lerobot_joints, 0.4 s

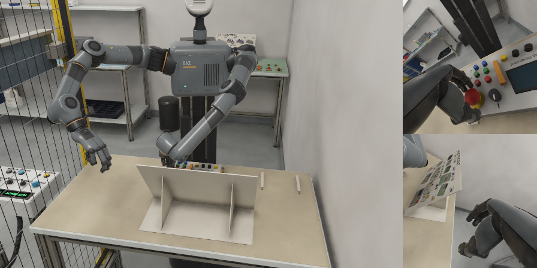R joints 91 82 -121 69 -17 49 99, 622 -401 267, 0 0 -100, 66 75 0, 51, tips 16 13 124, 27 81 125, 6 81 125, -13 40 66. L joints 82 -3 -113 45 -37 76 50, 372 -158 65, 0 0 -100, 100 8 0, 50, tips 17 -13 123, 27 -80 125, 6 -81 124, -13 -40 66. Torso joints 758. Camera 1590 -121 863, -89 7 -45, 8 100 0
{"right_j1.pos": 90.9, "right_j2.pos": 82.2, "right_j3.pos": -121.0, "right_j4.pos": 68.6, "right_j5.pos": -16.8, "right_j6.pos": 49.4, "right_j7.pos": 99.0, "right_grip.pos": 54, "right_thumb_x.pos": 16.5, "right_thumb_y.pos": 13.1, "right_thumb_z.pos": 123.7, "right_index_x.pos": 26.6, "right_index_y.pos": 80.7, "right_index_z.pos": 124.7, "right_middle_x.pos": 5.6, "right_middle_y.pos": 81.1, "right_middle_z.pos": 124.8, "right_ring_x.pos": -13.1, "right_ring_y.pos": 40.0, "right_ring_z.pos": 66.4, "left_j1.pos": 82.4, "left_j2.pos": -3.1, "left_j3.pos": -113.2, "left_j4.pos": 44.6, "left_j5.pos": -36.8, "left_j6.pos": 75.7, "left_j7.pos": 50.3, "left_grip.pos": 52, "left_thumb_x.pos": 16.9, "left_thumb_y.pos": -13.5, "left_thumb_z.pos": 123.4, "left_index_x.pos": 26.6, "left_index_y.pos": -79.9, "left_index_z.pos": 124.7, "left_middle_x.pos": 5.6, "left_middle_y.pos": -80.7, "left_middle_z.pos": 124.4, "left_ring_x.pos": -13.1, "left_ring_y.pos": -40.2, "left_ring_z.pos": 65.7, "t1.pos": 758.5}

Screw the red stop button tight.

{"right_j1.pos": 91.0, "right_j2.pos": 82.3, "right_j3.pos": -121.0, "right_j4.pos": 68.6, "right_j5.pos": -16.9, "right_j6.pos": 49.5, "right_j7.pos": 99.1, "right_grip.pos": 54, "right_thumb_x.pos": 16.6, "right_thumb_y.pos": 13.6, "right_thumb_z.pos": 123.7, "right_index_x.pos": 26.4, "right_index_y.pos": 80.1, "right_index_z.pos": 124.7, "right_middle_x.pos": 5.6, "right_middle_y.pos": 81.3, "right_middle_z.pos": 124.8, "right_ring_x.pos": -13.1, "right_ring_y.pos": 40.0, "right_ring_z.pos": 66.4, "left_j1.pos": 81.2, "left_j2.pos": 4.5, "left_j3.pos": -109.4, "left_j4.pos": 55.0, "left_j5.pos": -38.2, "left_j6.pos": 65.3, "left_j7.pos": 64.1, "left_grip.pos": 53, "left_thumb_x.pos": 17.0, "left_thumb_y.pos": -13.4, "left_thumb_z.pos": 123.5, "left_index_x.pos": 26.3, "left_index_y.pos": -80.5, "left_index_z.pos": 124.7, "left_middle_x.pos": 5.6, "left_middle_y.pos": -80.9, "left_middle_z.pos": 124.7, "left_ring_x.pos": -13.1, "left_ring_y.pos": -40.0, "left_ring_z.pos": 66.4, "t1.pos": 757.5}
